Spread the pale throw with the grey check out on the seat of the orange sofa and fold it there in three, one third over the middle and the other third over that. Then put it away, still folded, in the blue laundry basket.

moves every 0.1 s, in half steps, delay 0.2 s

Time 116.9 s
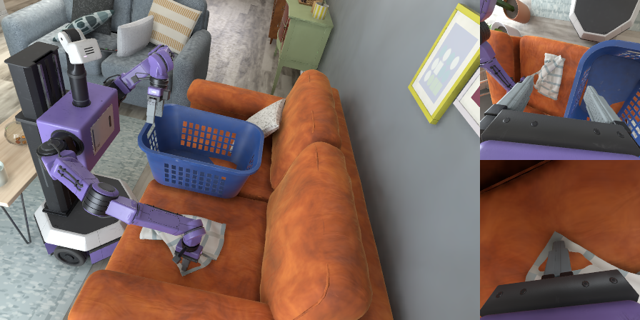C540 R500795411494599485404499528000e422708415 L448686504497595469510531595094e431664598

R496500501500500500540
R494500499500500500540
R494500499500500500538
hold
R496500501
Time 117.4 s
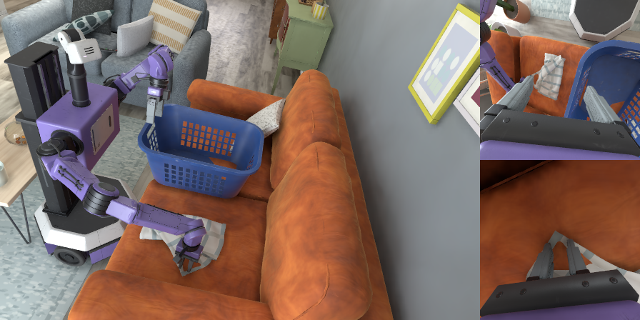C540 R500794410494599485404498528040e423708416 L448686504497595469510531595094e431664598

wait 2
R499508498
R501516497
R499522496
R499522496499500498500
R499516498
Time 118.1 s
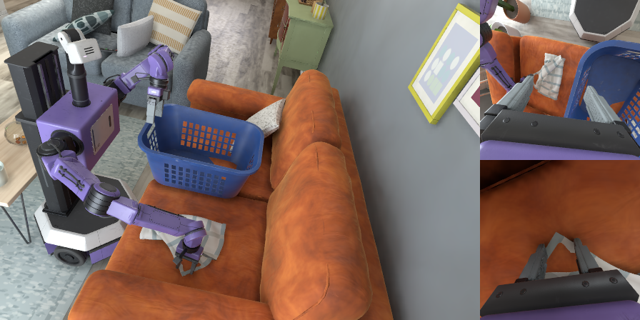C540 R500796410493599486404498528050e423709416 L448686504497595469510531595094e431664598

hold
hold
hold
R496508501500500500492
hold
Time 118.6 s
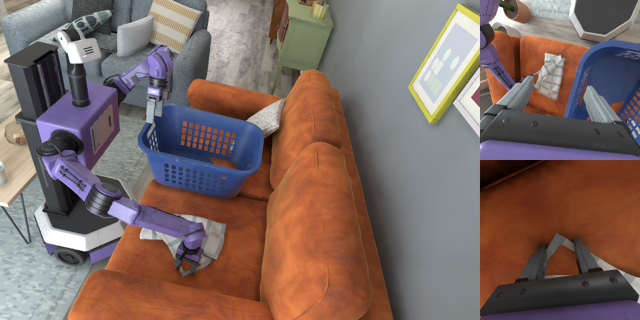C540 R501798409494599485404498528051e424711417 L448686504497595469510531594094e431664598

R494508499500500500492
hold
R494508499498500501492
hold
R494508499498500501492
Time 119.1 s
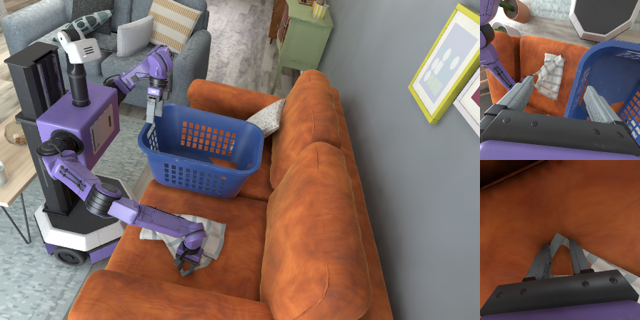C540 R501798410494599486404498528029e424711417 L448686504497595469510531594094e431664598

R493508500500500500500
R493508500500500500492
hold
R494508499500500500494
hold
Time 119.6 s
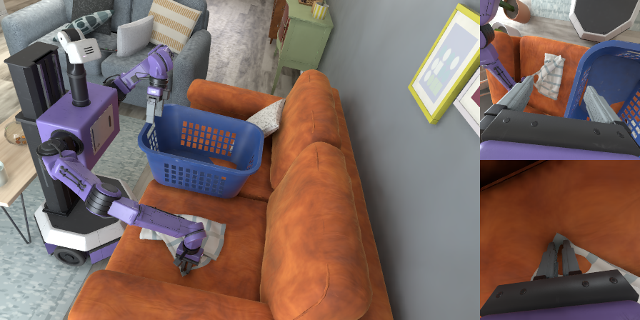C540 R501798410494599485404498528014e424711417 L448686504497595469510531594094e431664598

R496508498498500501497
hold
hold
hold
hold
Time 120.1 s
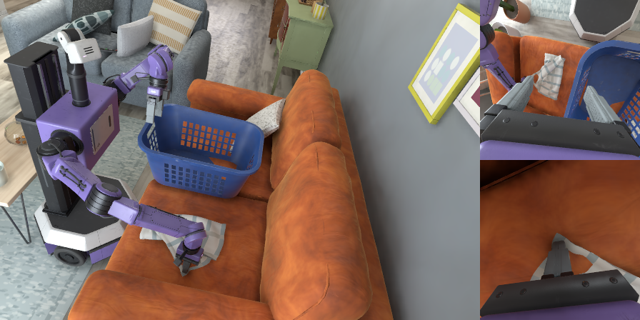C540 R501798410494599485404498528000e424711417 L448686504497595469510531594094e431664598

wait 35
R496490505499504498540
R496470512501510497540
R496442524501518494536e501482502
R495424537503524493500
R497432550502532492500
R497452562502538492500
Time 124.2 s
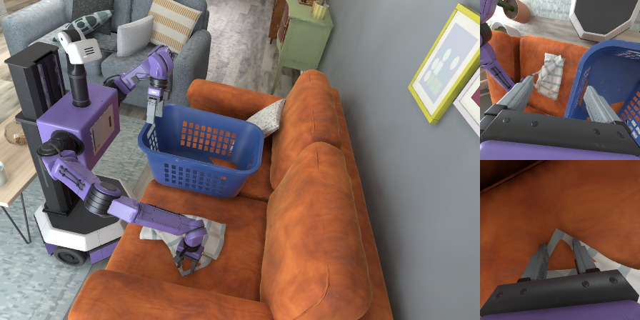C540 R501793411494599486406499533046e423708416 L448687504497595469510531595094e431664598

R497470569502542492500
R497476569502544492500
R497478569503544491500
R497480569503542491500e516492525
R498482570503542491500
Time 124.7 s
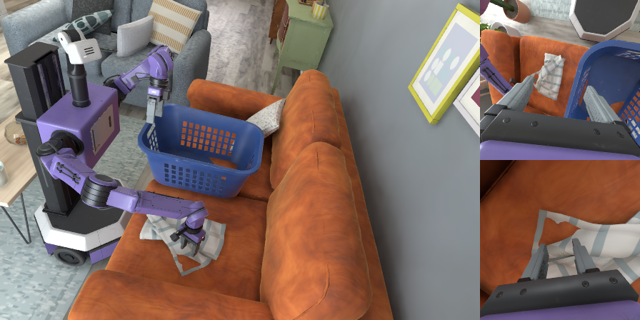C540 R501782425497599488419505558046e422699417 L448686504497595469510531595094e430664598

R498484570502542492500
R498488570502542492500
R496492567502542492500
R498498566505544492500
R498504566505544492500
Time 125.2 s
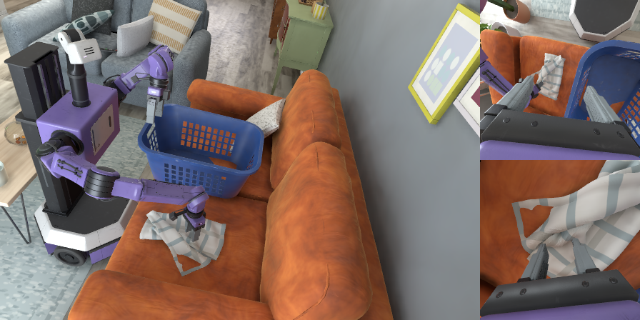C540 R501778440501600490443509582046e423693421 L448686504497595469510531595094e430664598

R498512566505544492500e527508542
R498516566505542492500e526512540
R497520564506542494500e527516542
R497520564504542495500e529516548
R497518562504542495500
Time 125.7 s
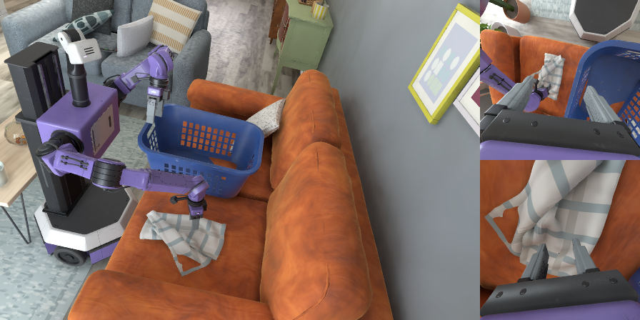C540 R502779455504600492474509596046e426690428 L448686504497595469510531595094e430664598

R498516559504540495500
R498514549504532495500
R498510537504524495500
R497506521
hold
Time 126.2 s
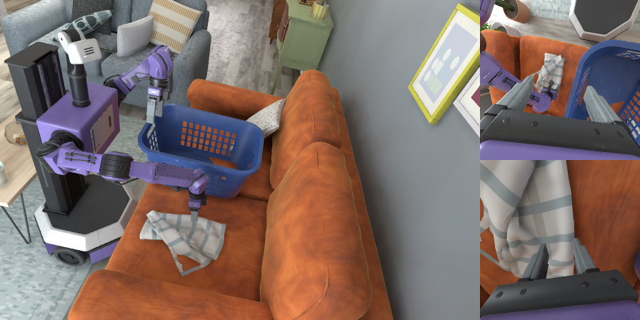C540 R502783469505600494505506600046e430689437 L448686504497595469510531595094e430664598

hold
R497500499500500500500
hold
R497502499
R496514501
R497530502
R497546502
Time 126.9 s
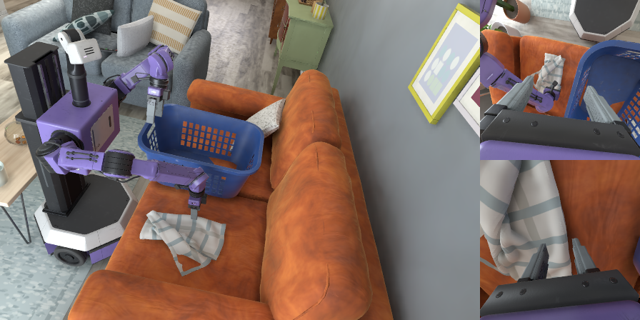C540 R502784471506600494511505599046e431689439 L448686504497595469510531595094e430664598

R498554501
R498550501
R498540501
R498522501
R496512501
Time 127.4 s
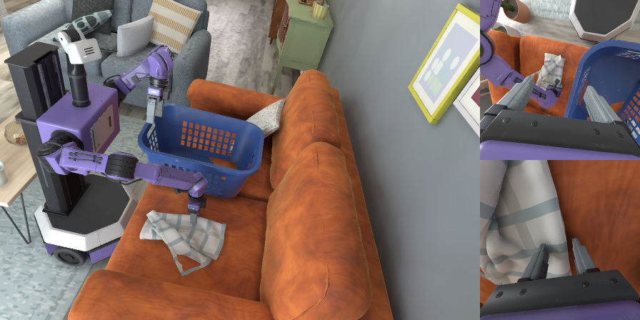C540 R502793472506600494511505599046e433694441 L448686504497595469510531595094e430664598

Re507528500
hold
hold
R496508501
hold
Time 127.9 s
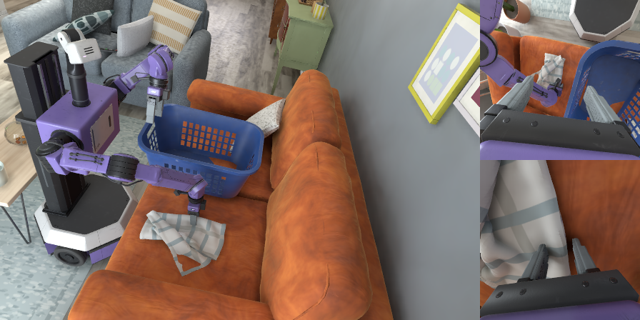C540 R502795472507600493511506599046e433695441 L448686504497595469510531594094e431664598

R496506501
R496504501
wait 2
R496504501502500499492
hold
R497504502501500502492
R497504502501500502500
R497506502501500502492
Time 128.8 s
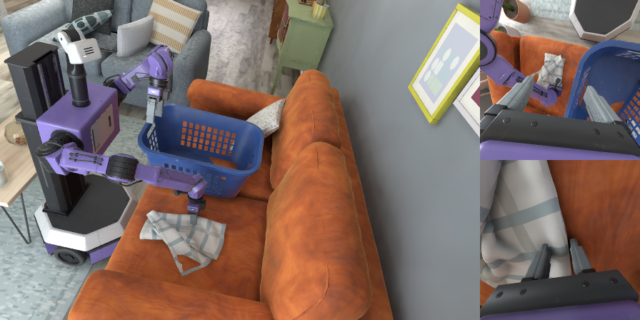C540 R502795472507600494511506599038e433695440 L448686504497595469510531595094e431664598

hold
R497506502502500499492
hold
R497506502502500499493
hold
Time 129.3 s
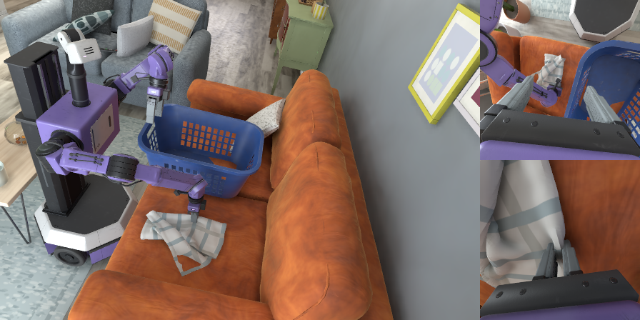C540 R502795471506600493511506599016e433695441 L448686504497595469510531595094e431664598

R497506502501500502496
hold
hold
hold
R497506502502500499497
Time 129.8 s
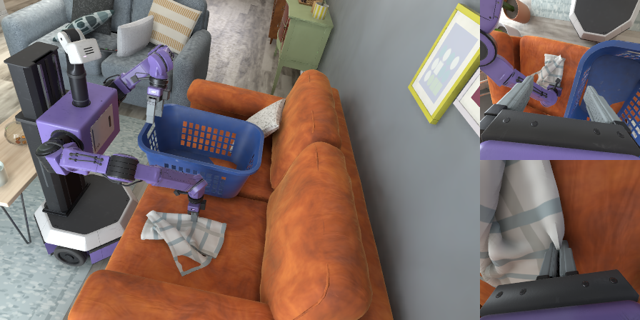C540 R502795471506600493511506599008e433695441 L448686504497595469510531595094e431664598

hold
R497506502502500499497
hold
hold
R498502511506500501500
R498498523512500500500
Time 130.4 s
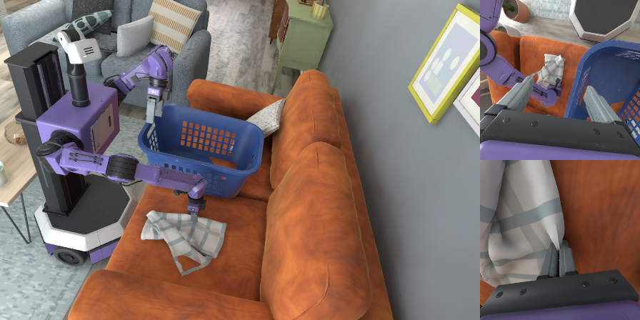C540 R502795471507600494511506599007e433695440 L448686504497595469510531595094e430664598

R502494539518500498500
R502492551524500496500
R502494558524498496500
R501498559524500496500
R500500562523500495500
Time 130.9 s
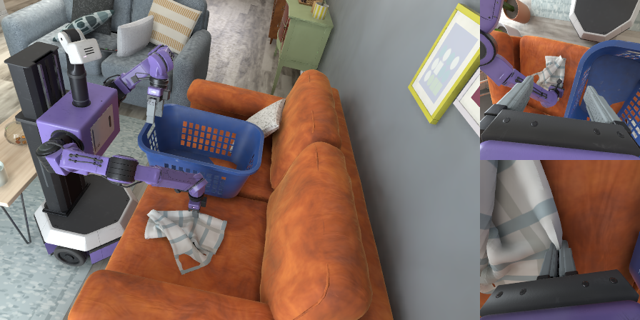C540 R503794478508600504511495599007e433696440 L448686504497595469510531595094e430664598

R501500559521500496497e508538502
R500500555518498495500e509538503
R501502542517500496500e507534503
R499502527
R497500514506500498500
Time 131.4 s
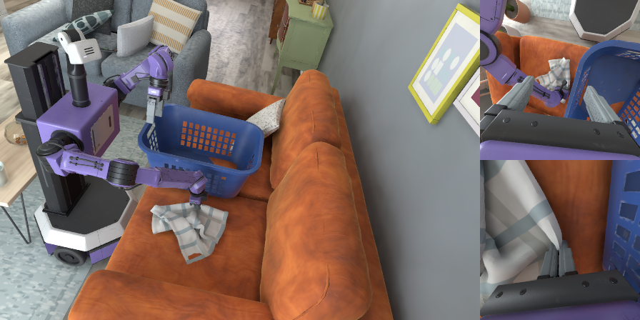C540 R503793491510598519510480597007e434699439 L448686504497595469510531595094e430664598

hold
hold
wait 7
R498500501502500499500
R498502511506500498500
R497502521513500498500
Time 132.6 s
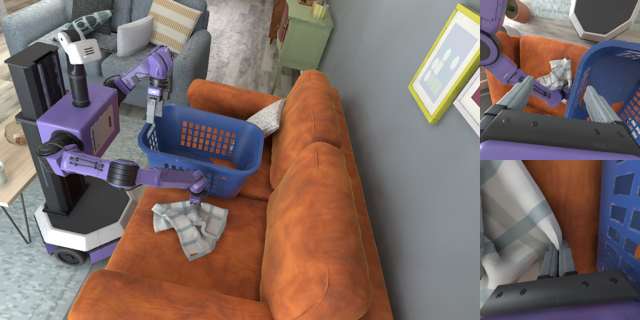C540 R503794494511597523510476597007e434700439 L448686504497595469510531595094e430664598

R498502530518500498500
R498502530518498498500
R497500521
R497500509506500498500
hold
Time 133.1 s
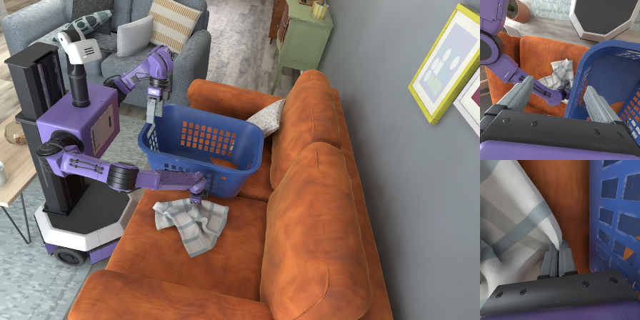C540 R504794499512594532509467594007e434702438 L448686504497595469510531595094e430664598

hold
hold
R498500501500500500540
R498500501500500500540
R498500501500500500528
R496504498
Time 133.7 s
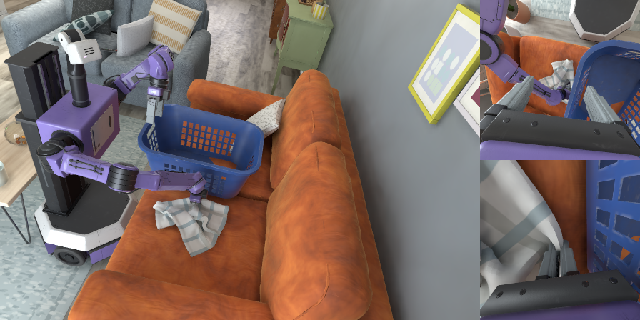C540 R504794499512593533509466593024e434703437 L448686504497595469510531595094e430664598

hold
hold
R497504495
R496490491499498498500
R496472483499496498500
R495448470496490498500
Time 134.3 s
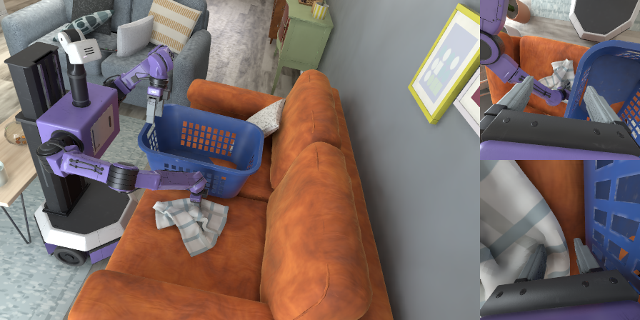C540 R504793500512593534509465593052e434702438 L448686504497595469510531594094e430664598

R494430461495484496500
R493434449492476495500e486488471
R493450442488468496500e487500473
R494466437485464495500
R496476436484462494500
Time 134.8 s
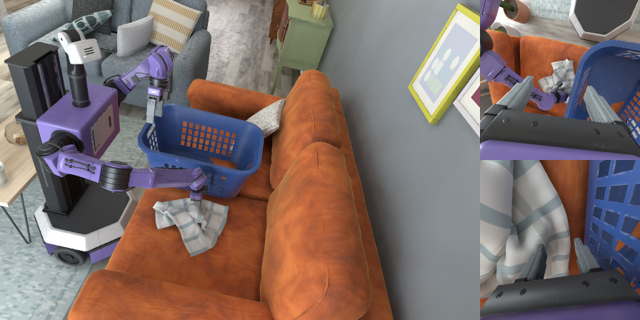C540 R503781492511594532497469595052e430696432 L448686504497595469510531594094e430664598

R496478436484460494500
R496480436482460495500
R496480436482460495500
R496482436482462495500
R496486436484462494500
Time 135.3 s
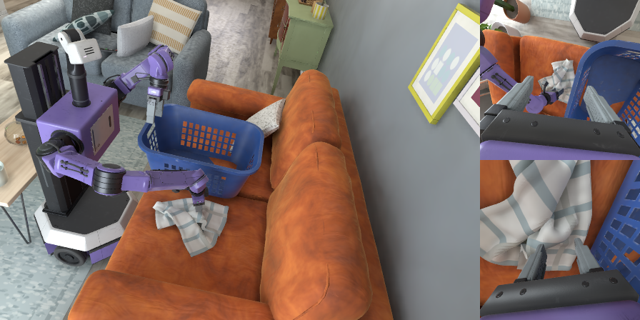C540 R503775477507597523467481593052e427695426 L448686504497595469510531595094e430664598

R497490437483460497500e500518493
R497498437484460498500
R498504439484460498500
R499512436486460500500
R500516438486460500500
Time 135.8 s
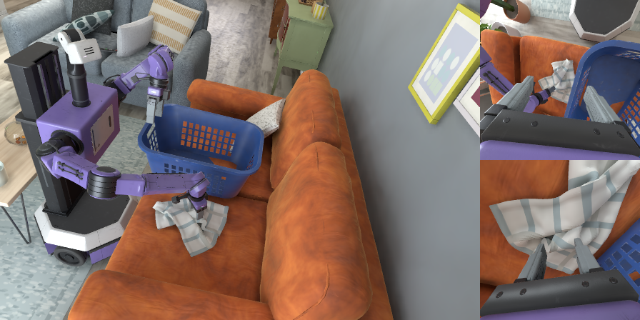C540 R502773463505599513440493580052e424695421 L448686504497595469510531595094e430664598

R500518438487460502500
R498518439487460502500
R500518438487460502500
R498518439487460502500e508532502
R499518441487460502500
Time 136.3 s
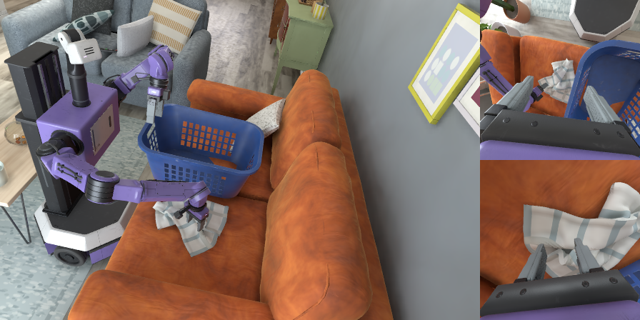C540 R503776449502600504418500557052e423698419 L448686504497595469510531595094e430664598

R501516442487462502500
R499514451488468500500
R499510465491478501500
R497506481494488499500
R497504492497494499500
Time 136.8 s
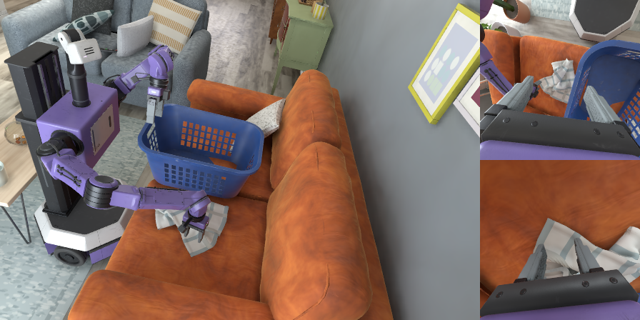C540 R503780437501600495405502532052e423701417 L448687504497595469510531595094e430664598

hold
hold
hold
R499512496498498501500
R503526491497496502500
R506546484495494503500
